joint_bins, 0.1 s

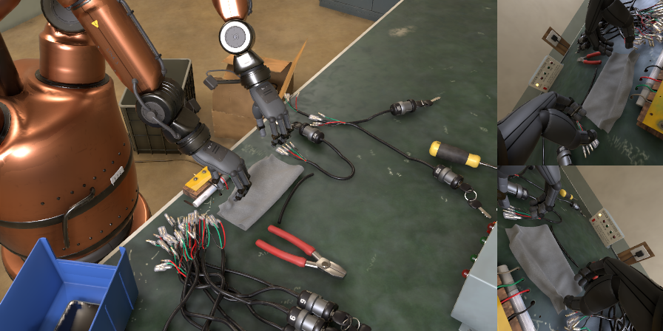R joints -59 65 -32 108 14 -10 12, 467 120 61, 2 1 -100, 96 28 2, 28, tips 12 19 104, 17 60 105, 3 60 105, -11 60 102. L joints 45 33 22 125 2 -13 -54, 444 279 63, 2 0 -100, -97 26 -2, 28, tips 13 -19 105, 17 -60 105, 3 -59 106, -11 -60 102. Torso joints 77. Camera 933 -371 755, -47 55 -69, 79 61 -5

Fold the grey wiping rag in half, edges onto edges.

131 133 131 129 128 121 129 89 128 128 128 128 128 128 128 128 128 128 128 128 128 137 126 127 125 121 127 90 128 128 128 128 128 128 128 128 128 128 128 128 129
